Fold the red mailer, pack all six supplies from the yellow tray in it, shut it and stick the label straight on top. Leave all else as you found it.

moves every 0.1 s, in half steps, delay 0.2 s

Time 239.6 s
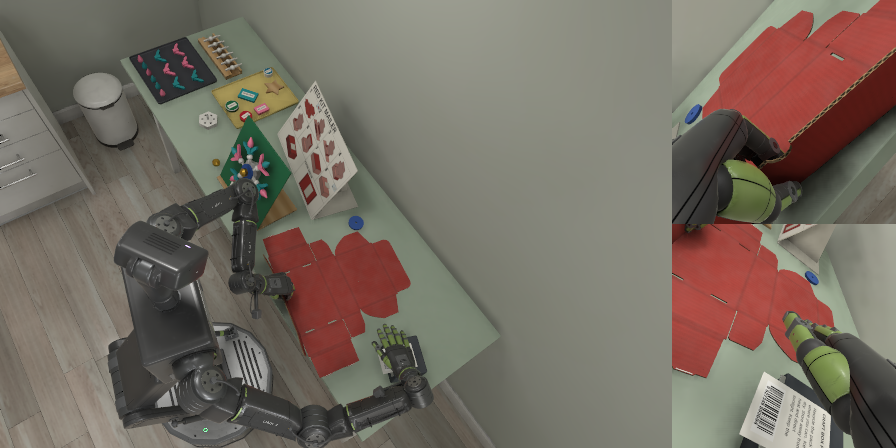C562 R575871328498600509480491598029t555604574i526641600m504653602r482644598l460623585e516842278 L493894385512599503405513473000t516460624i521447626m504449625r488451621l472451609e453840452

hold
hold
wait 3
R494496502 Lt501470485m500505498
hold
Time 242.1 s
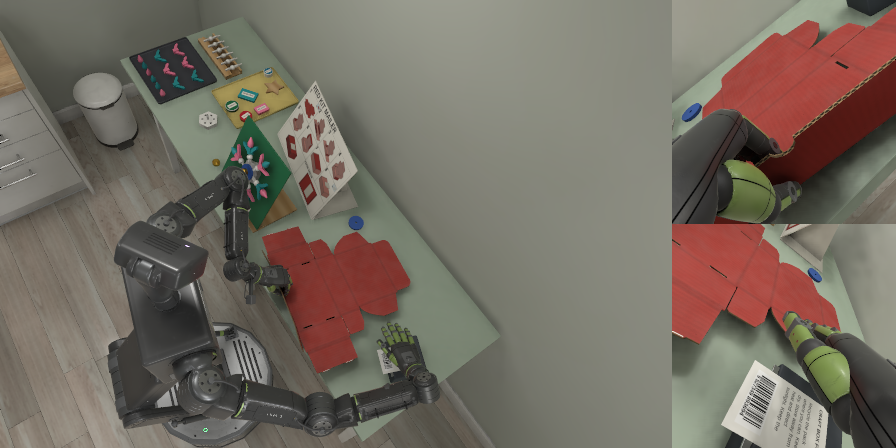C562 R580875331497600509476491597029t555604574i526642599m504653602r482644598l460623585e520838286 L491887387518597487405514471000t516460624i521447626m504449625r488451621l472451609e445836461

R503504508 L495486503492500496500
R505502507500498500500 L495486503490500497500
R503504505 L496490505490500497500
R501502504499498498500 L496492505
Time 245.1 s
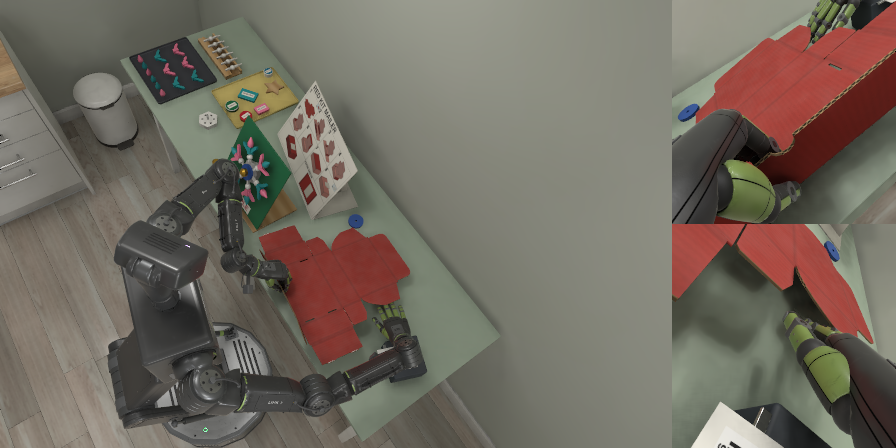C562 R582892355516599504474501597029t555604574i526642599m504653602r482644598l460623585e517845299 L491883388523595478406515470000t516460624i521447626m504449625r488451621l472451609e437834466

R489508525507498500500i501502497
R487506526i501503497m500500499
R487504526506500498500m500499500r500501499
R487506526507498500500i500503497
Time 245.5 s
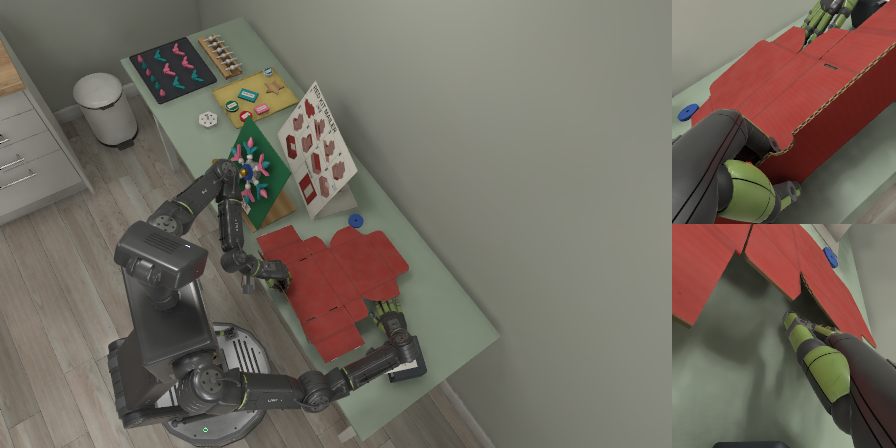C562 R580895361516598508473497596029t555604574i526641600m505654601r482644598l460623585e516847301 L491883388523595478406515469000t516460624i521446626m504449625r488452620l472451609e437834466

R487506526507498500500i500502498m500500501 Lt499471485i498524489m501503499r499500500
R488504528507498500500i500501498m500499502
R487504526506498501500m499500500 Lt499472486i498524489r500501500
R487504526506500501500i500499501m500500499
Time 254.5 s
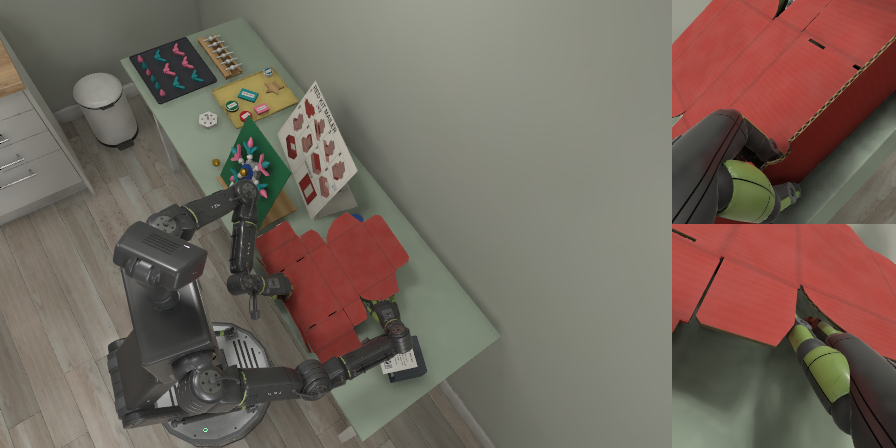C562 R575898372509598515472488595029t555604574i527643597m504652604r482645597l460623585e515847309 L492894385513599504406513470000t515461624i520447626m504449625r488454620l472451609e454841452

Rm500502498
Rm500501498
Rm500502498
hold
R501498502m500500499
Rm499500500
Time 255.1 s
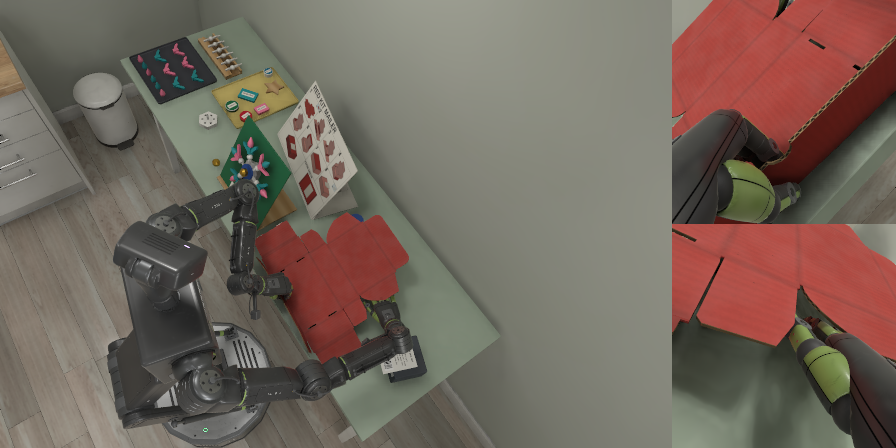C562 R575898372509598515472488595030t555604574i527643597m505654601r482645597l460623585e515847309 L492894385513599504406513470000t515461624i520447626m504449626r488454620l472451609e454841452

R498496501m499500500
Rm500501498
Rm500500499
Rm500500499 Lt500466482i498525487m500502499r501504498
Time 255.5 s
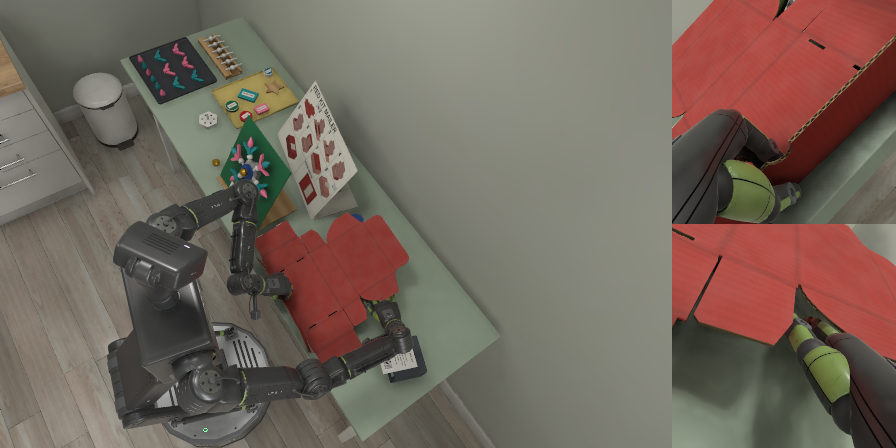C562 R576898372509598516472488595030t555604574i527643597m504654601r482645597l460623585e515846309 L492894385513599504406513470000t515461624i520447626m504449626r488454620l472451609e454841452

L498508501t501465481i498526486
Rm500502496 L497504500t499481492i499514494m500501499r500502499
Rm500503495 L499498498t499500500i499500500m500500501r499500500
Rm501503494 L500490497500500503500t499502500i499498500m500498500r500498500l500498500
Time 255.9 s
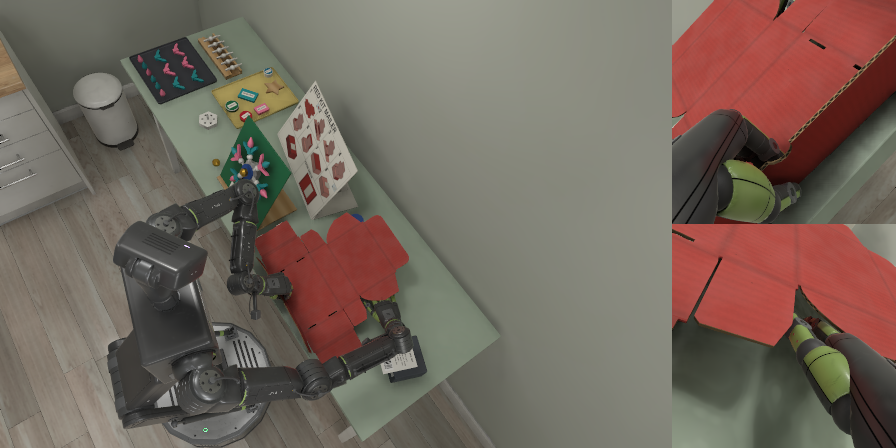C562 R575898372509598516472488595029t555604574i527643597m504651605r482645597l460623585e515846309 L492894385512599504406513470000t515461624i521448626m504449625r489454620l472451609e454841452

Rm501504493 L503486493t500504500i500496500m500496500r500496500l500495500
Rm500504493 L508482487498498504500t500500499i500499500m500498500r500498500l500498500
Rm500503494 L511484485497498510500t500501500i500498500m500497500r500497500l500497500
Rm500501497 L516484484496496512500t500511500i500488500m500487500r500489500l500484500e521486488
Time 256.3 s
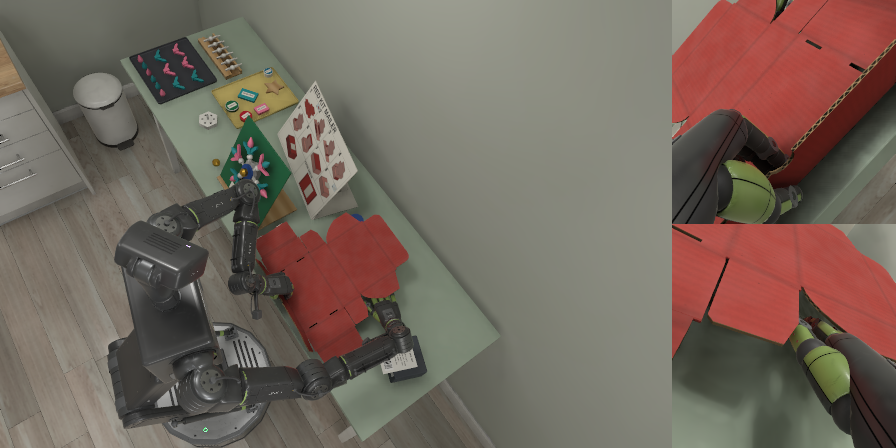C562 R576898372509598516472488595030t555604574i527643597m505653601r482645597l460623585e515847309 L492892385511599504405512470003t515464625i520445626m504447625r488452620l472449609e455840451

Rm500499500 L519486482496496512500t500524499i501478499m500478500r500476502l500479501e523486484
Rm500499501 L519490479497498510500t500523499i501482499m500482500r500480501l500482500e522492482
Rm500499502 L515496477496498505500t500510499r500488501l501489500
Rm500500502 L511500477t500499500m500497500r500492500l500493499
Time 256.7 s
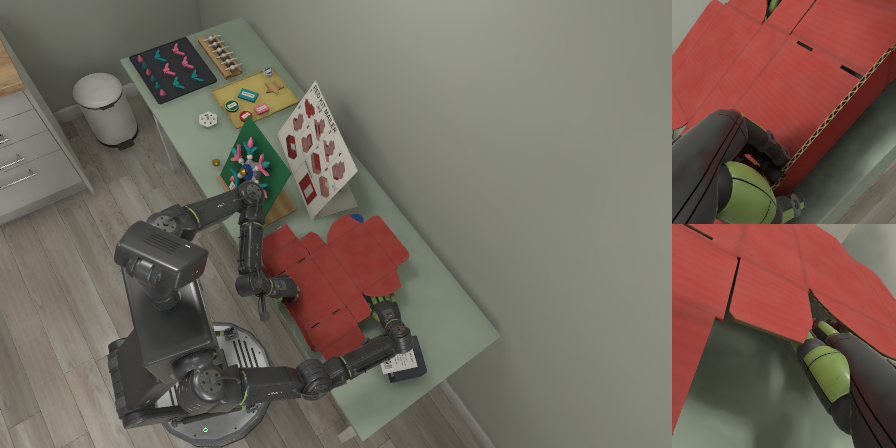C562 R576898372509598515472488595031t555604574i527643597m505656596r482645597l460623585e515846309 L496890381503600501406503467027t515475625i520433626m504434626r488440621l472434610e459838448

Rm500500502 L509506481
Rm500499502 L506508488500500500500t500497501
Rt499501500m500499502 L503510493
Rm500499502 L500510497
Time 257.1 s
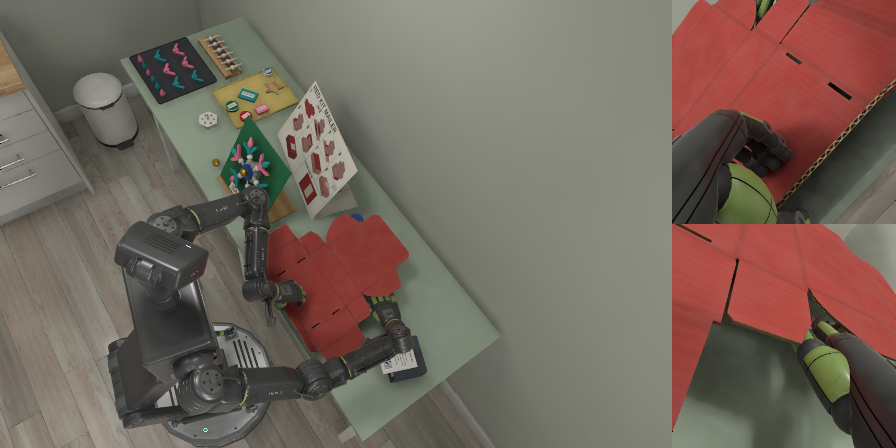C562 R576898372509598515472488595031t555604574i527643597m504655598r482645597l460623585e515847309 L499890377500600500406500466045t515484624i521423625m504424626r488424622l472422609e463839444

Rt501500500m500499502 L497510500t500498500
L497512500m500499500
Rt502499500 L497514500
L494516499
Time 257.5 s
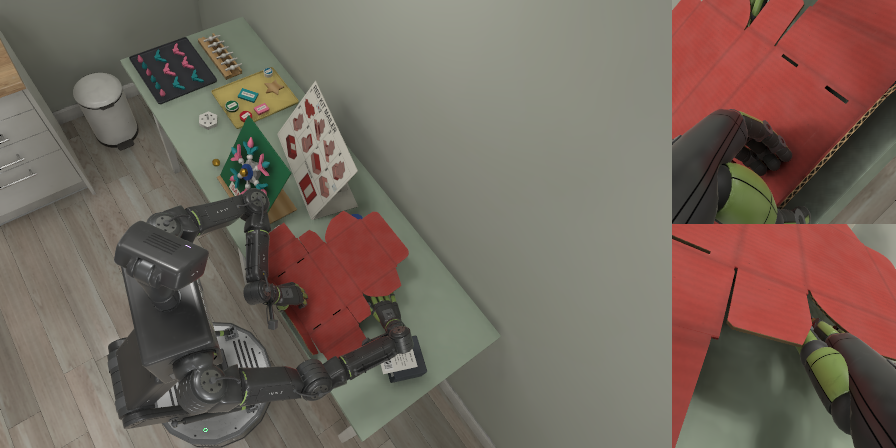C562 R576898372509598515472488595030t555604575i527643597m504654601r482645597l460623585e515847309 L499892376500600500406500466044t515483625i521423625m504424625r488423622l472421609e463840443

L494520499t501500500m501497501
Rt501500499 L494524499t500501500
L494524499i501499501
L494524499m501496502
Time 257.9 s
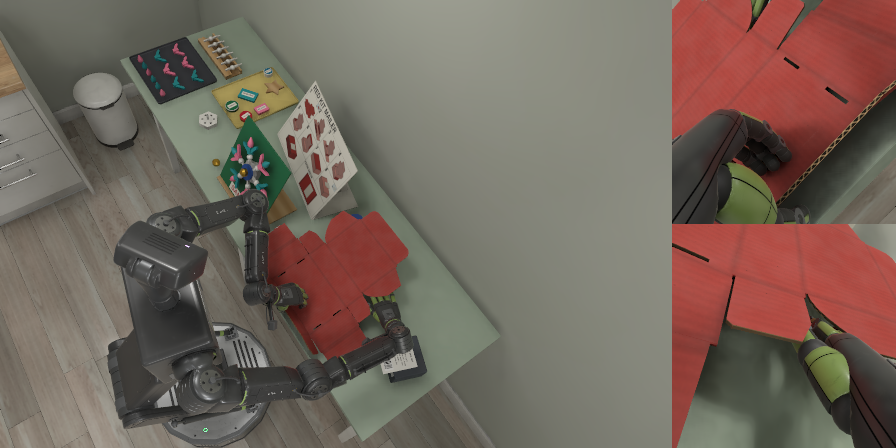C562 R575898372509598515472488595030t556604575i527643597m505653602r482645597l460623585e515846309 L500893376502600500406502466042t515482625i520424625m504425624r488423622l472421609e463841443

Li501499502
Lm501495502
Rt500501500 Li501498502m501494502
Li502497501m500494502
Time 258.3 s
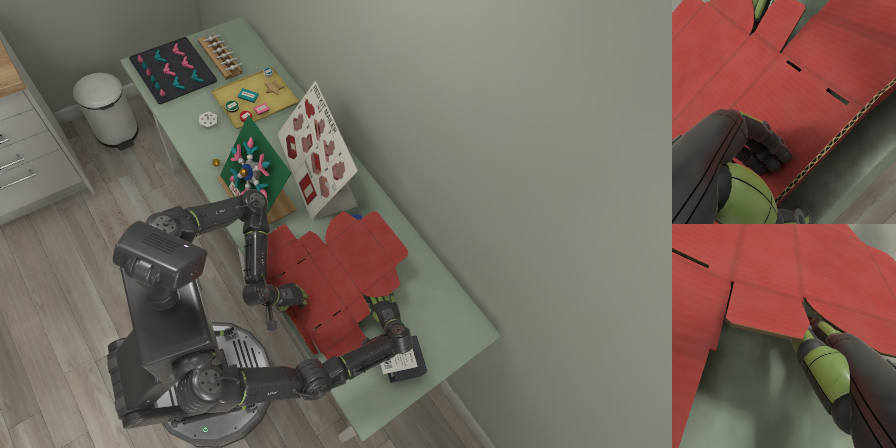C562 R575898372509598515472488595029t556604574i527643597m505653602r482645597l460623585e515846309 L500893376504600500406503466042t515483625i520425625m504426624r488423622l472421609e462842443

Ri500500499m499501499 L492522499m500493502
Rt498501500 L493518500i502496501
L493514500
Rt500500501i499501499 L493506500i502497501
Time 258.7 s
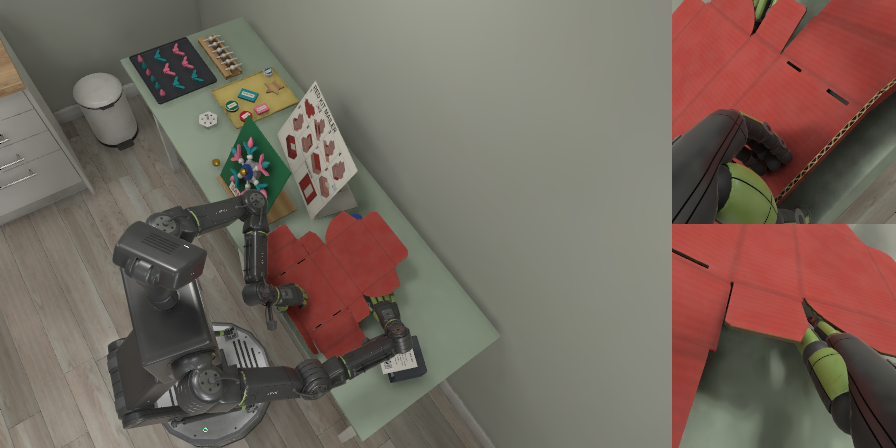C562 R575898372510598515472488595030t557603574i527643598m504653602r482645597l460623585e515846309 L500893376504600500406504466043t515483625i520425625m505425625r488423622l472421609e462842443

Rt500500501i499500500m501500500 L493502497499500506500t500505500i503491501m499488502r500495500l501495500e505494497
Rt501500500i499500500 L494500495501494502500m499488502
Ri500501499 L491500491502490499500t500511500i502484500m499481501r500490500l500490500
Rt502499500m500499501 L490502490503486498500t500511500i501484499m499480500r500490500l500492500
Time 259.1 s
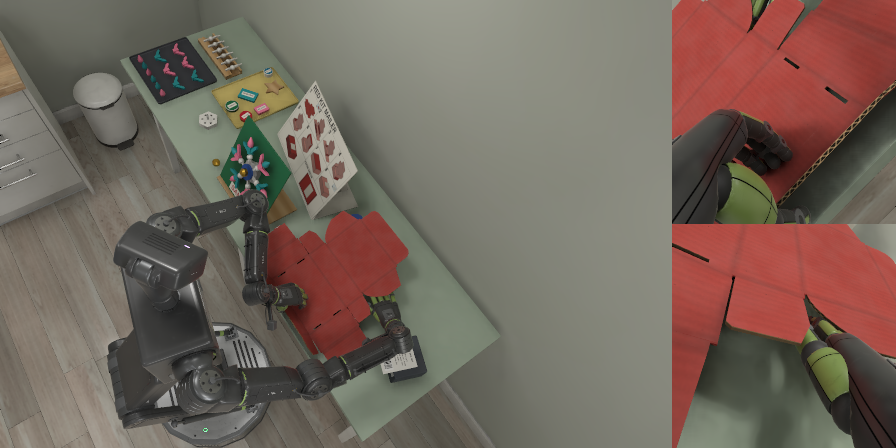C562 R576898372509598516472488595029t556604575i527642597m504654601r482645597l460623585e515846309 L499893375502600500406502466046t515484625i521422626m505422625r488422622l472420609e463841443

Rt499500500 L491504491503488498500t500508500i499488498m500481499
Rt500499500 L495508493502492499500i498500499l500497499
L496512498i498505500
Rt499500500 L498514501m501494500
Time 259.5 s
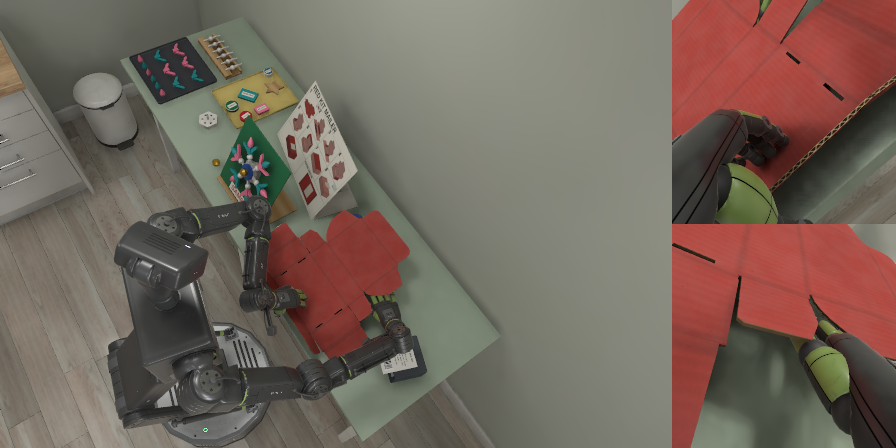C562 R576898372509598515472488595029t555604574i527643597m504653602r482645597l460623585e515846309 L498893373504600503409505458076t515496625i523404625m503406625r488410622l473410609e465843438

Rt501500500m500501499 L500518503i499503500m501496500
Rt504499500 L500520503m501497501
L497520502m502498502
Rt502500500 L497520502m502499502
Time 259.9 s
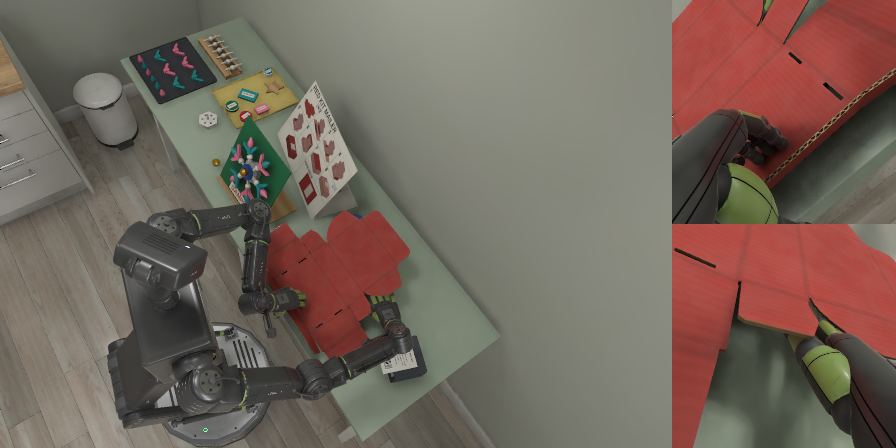C562 R575898372509598515472488595029t555604574i527643597m504653602r482645597l460623585e515846309 L498894373506600504410507456075t515497625i521409625m503404624r488410622l472407608e465844436

Rt500501500 L497520502m502500503
Rt497502500 Lm502501503
Rt498501500 L496520501i500501501m502501503
Lm503502503
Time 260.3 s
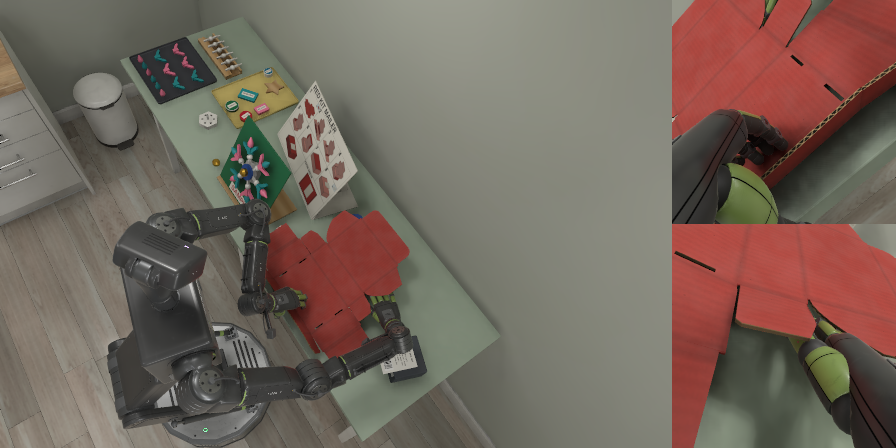C562 R575898372509598515472488595030t558603574i527642598m504654602r482645597l460623585e515846309 L498894373507600504410509456075t515497625i521410625m503405624r488410622l472407608e465845436

Rt498501500 Lm503503503
Ri501502498 L494518502m503503503
Rt499500500 L496514501m503504503
Rt499500500 L496508501i499499500m503505503
Rt501500500i500501499 L496500498m502505503
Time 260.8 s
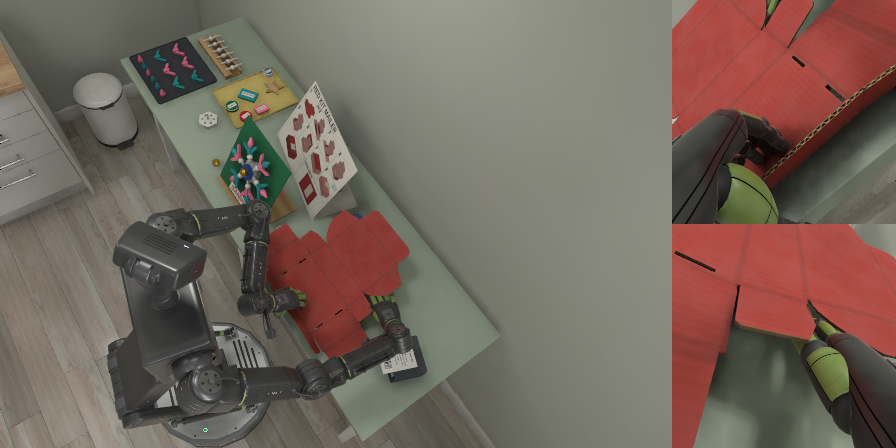C562 R575898372510598515472488595029t556604574i527643597m504654602r482645597l460623585e515846309 L498894373508600505411509456074t515497625i521411626m504406625r488410622l472407608e465845436

Ri499501499 L496492498t500497500m500501500r500499500
Ri499500500 L497488500496504505500t500491500i500503500m500502499
L502486503496508505500t500493500i500502500e498480518
Ri500499501 L510484507496512505500t500501500i500499499m500499499r500498500l500498499e497472527
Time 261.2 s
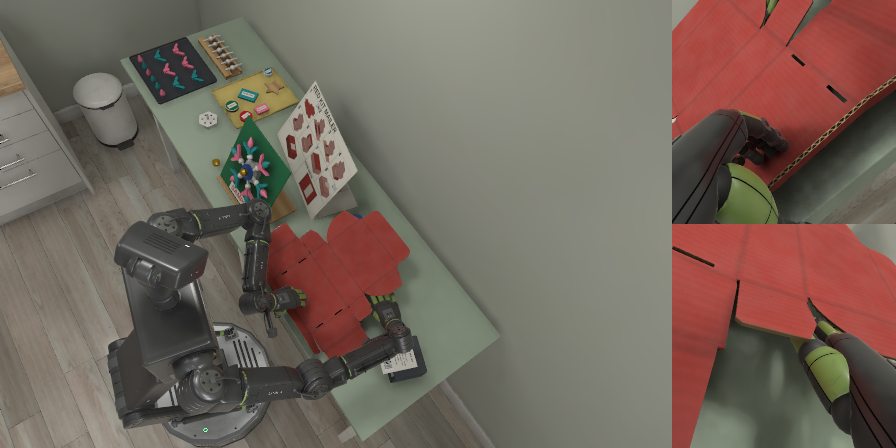C562 R576898372509598516472488595030t556604574i527645596m504653602r482645597l460623585e515846309 L498893374506600504410507456072t515496625i521410626m505408627r488409622l472407608e465844436

L515482511496514505500t500512500i500492500m500493500r500494500l500495498e495472531
L515482514496516505500t500514500i500490500r500493500l500494497
L515484514496514505500t500512500i500491500m500492500r500493500l500493497
L516488513497510502500t500510499i500494500m500492500r500493500l500493497
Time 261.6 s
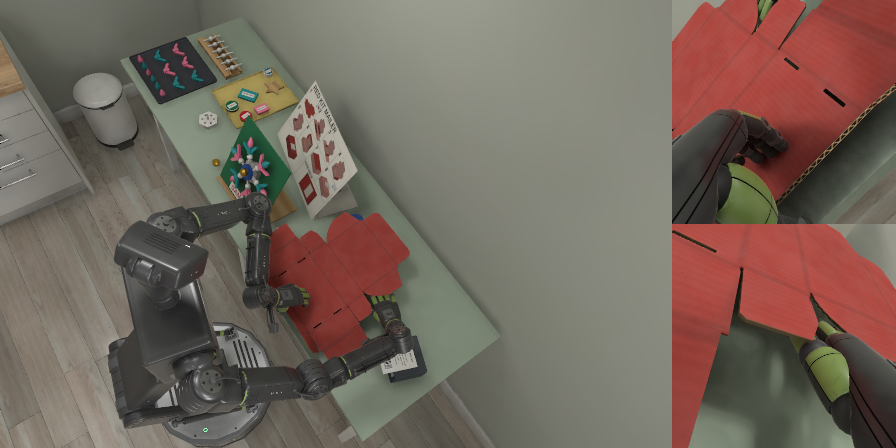C562 R576898372509598516472488595030t556604574i527644597m504653602r482645597l460623585e515846309 L501890375502600502407503463072t515495625i521409626m504407625r488406622l472407608e465839441

Rt499500500 L515494511498506501500t500510498i500493499m500491500r500493500l499493496
L513500508r500494500l499495497
L508504504t500503499
Rt501500500 L502508503
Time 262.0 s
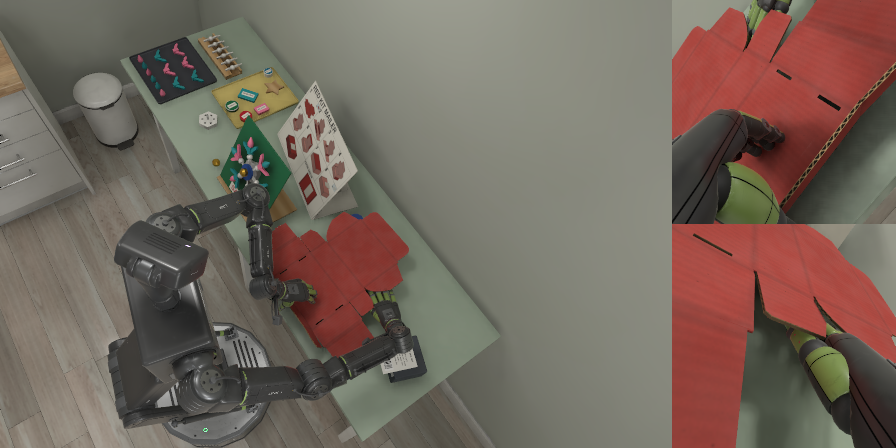C562 R576898372509598515472488595030t556604574i527644597m504653602r482645597l460623585e515846309 L504888377500600500404500471096t515510624i521397625m504397626r488397622l473400604e463836445

L497512502m499499499
L496512501m499499499
Rm501500500 L497514500t500499500
L497516500
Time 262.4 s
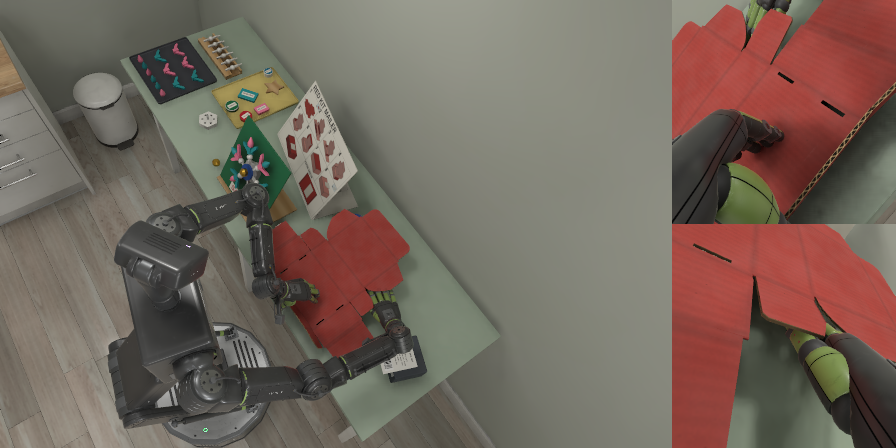C562 R576898372509598515472488595030t556604574i527644597m504653602r482645597l460623585e515846309 L505889378500600500404500471096t515514622i521396625m504393625r488393622l473399604e463837446

L497516500m500501501
L497516500t500499500
L497520500t500498501m501502502
Rt501500500m500501498 L497522500t501498501
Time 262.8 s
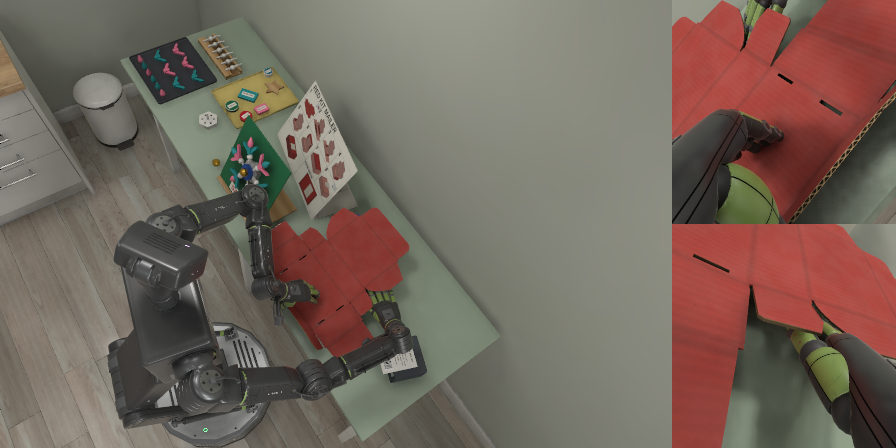C562 R575898372509598515472488595029t556604574i527644597m505653603r482645597l460623585e515846309 L506891378501600500404501471096t515513622i521396625m503392624r488393622l472399604e462838445

Rm499502497 L497524500m502503502
R498494501503500500500 L496526498m502505502
Rt499501499 L496526498t503497501e500504497
Rt500500498 L498526497m502507503
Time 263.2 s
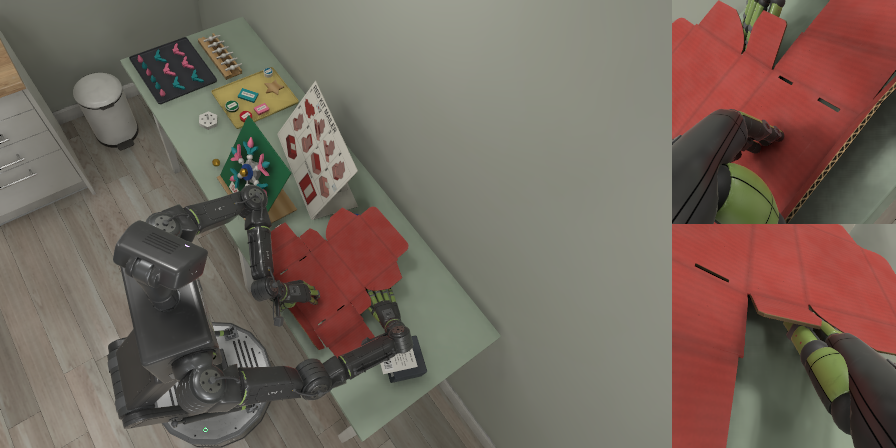C562 R575898372510598515472489595029t556604575i527644597m505651604r482645597l460623585e515846309 L506893378503600501404503471096t513513622i521396625m503390624r488393622l472399604e461839445

Rt500501498 Lm502508503
Lm503509503
Rt500501499m499504496 Lt502496501i501498499m503510503
Lt502495501m504511503
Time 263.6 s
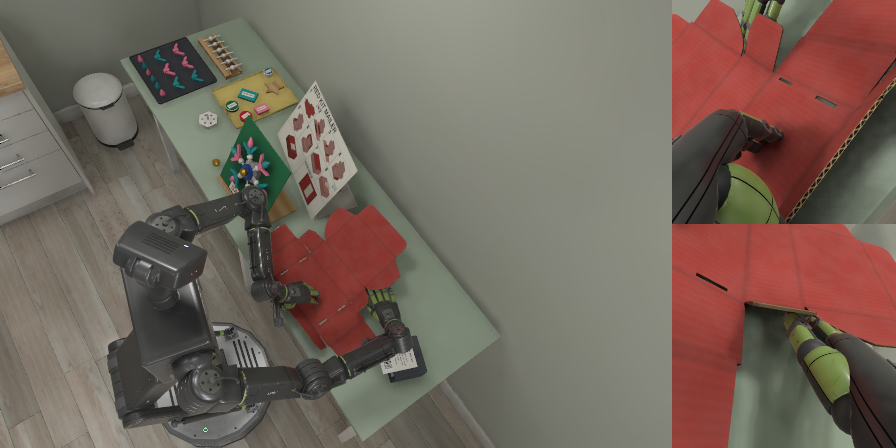C562 R576898372510598515472488595029t555604575i527644597m504651604r482645597l460623585e515846310 L506895378504600501404504471096t515513622i521396625m502389624r488393622l472399604e462839445

Rt501500499m499504495 Li501497499m504512504
Rm500504495 Lt501496501m504513504
L495518496t501498500i500495498
Li500498499m504514503
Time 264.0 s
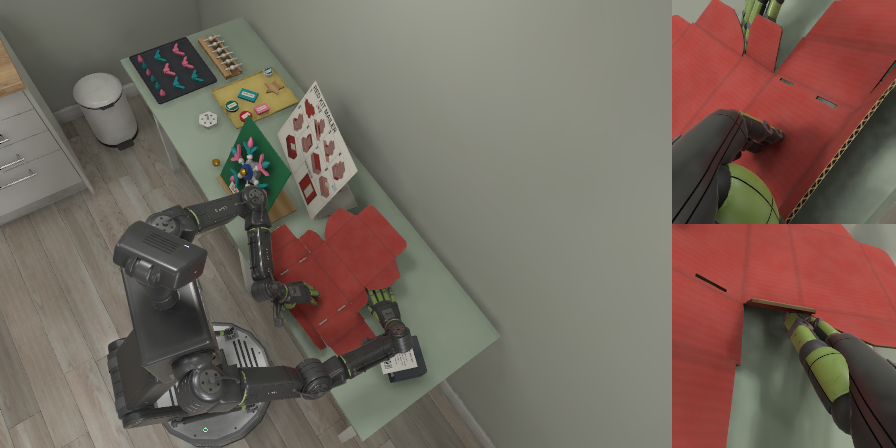C562 R576898372510598515472488595029t555604574i527643597m504653603r482645597l460623585e515846310 L506895379504600501405504471096t516510623i521397625m503389624r488393622l472399604e462839445

Rm500503495 Lt500499500i500499500m504515503
Rm500502497 Lt500499501i500499500m504515503
Rt500501499 Lt500498501m504516503
Lm504517502
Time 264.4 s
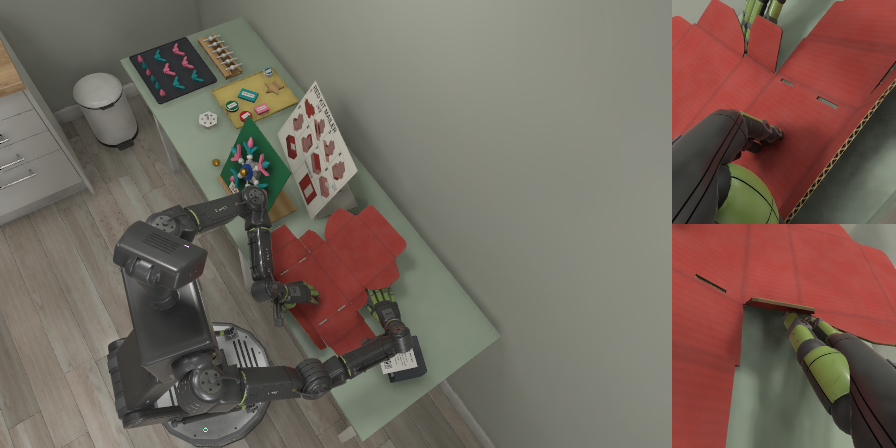C562 R576898372510598515472488595030t555604574i527643597m504654601r482645597l460623585e515846310 L506895379504600501405504470096t516509623i521396625m503390625r488393622l472399604e462839445

Rt501500499 Lt500496501
Lm504518502
hold
Rt501500500 Lt501498500m503518502
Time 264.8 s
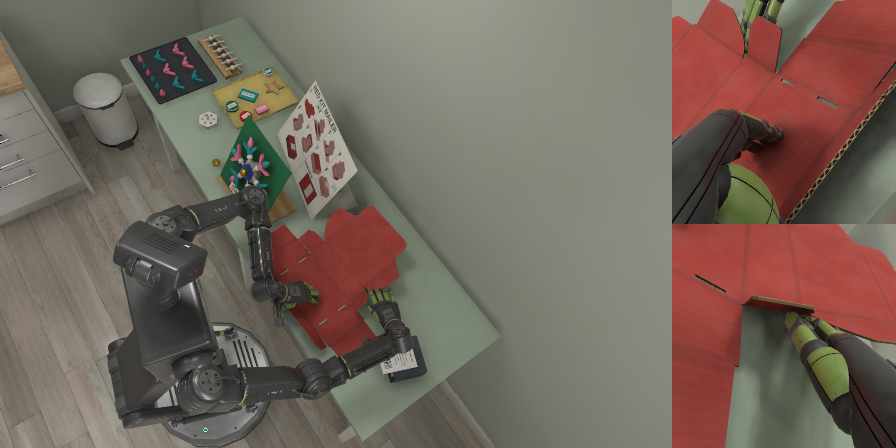C562 R576898372510598515472488595029t555604574i527643597m505654601r482645597l460623585e515846309 L506895379504600501405504470096t515510623i521395625m504391625r488393622l472398604e462839445

Rt500501500m499502497
Rt501500500
Rm499502497 Lt501498501
Rt502499500m499502497 Lm501517503
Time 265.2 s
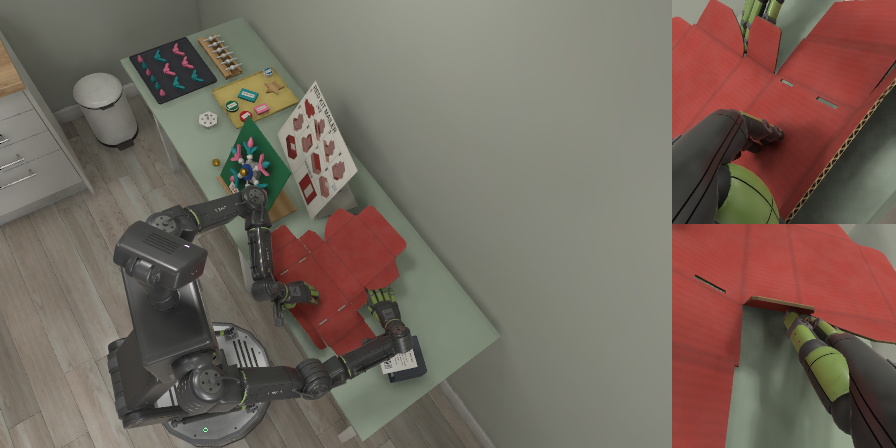C562 R576898372510598515472488595029t555604574i527643597m505654601r482645597l460623585e515846309 L507895379504600501404504471096t515509623i521395625m505393625r488393622l472398604e462839445

Rt503499500
Rt502499500m500502498
R497496500m500503497
Rt500500499 Lt502497501m501516503
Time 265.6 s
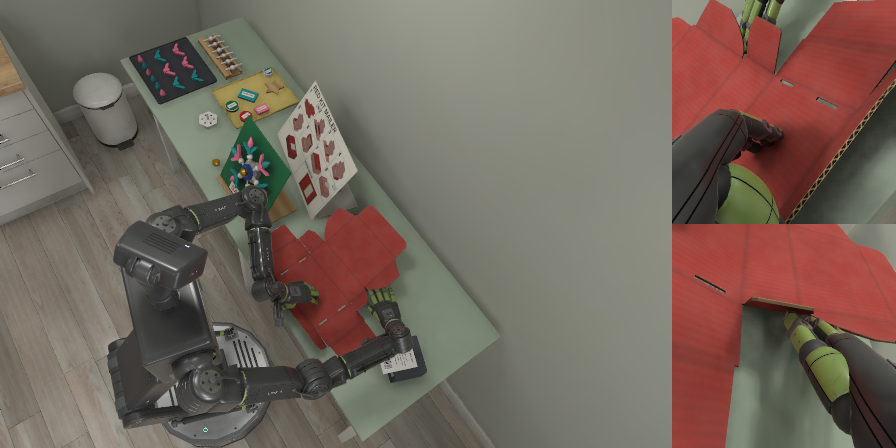C562 R576898372510598515472488595029t556604575i527643597m504652602r482645597l460623585e515846309 L507895378504600501404504471096t515511622i521395625m505394625r488393622l472398604e462839445

hold
hold
Rt502500499
Lt501498500m501516502
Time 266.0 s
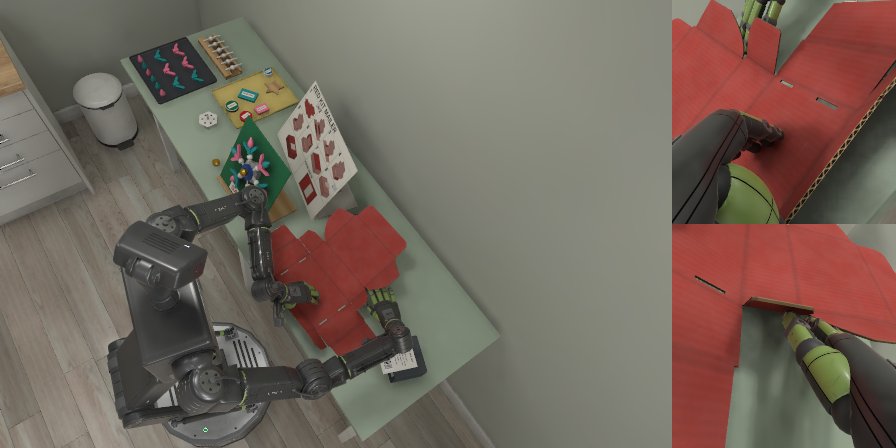C562 R576898372509598515472488595031t557603574i527643597m504654601r482645597l460623585e515846309 L507895378504600501404504471096t515510623i521395625m505394625r488393622l472398603e462839445

Lm500516502
Rt499501499
Rm501501499 Lt501498501
hold
Rt498501499i500501499
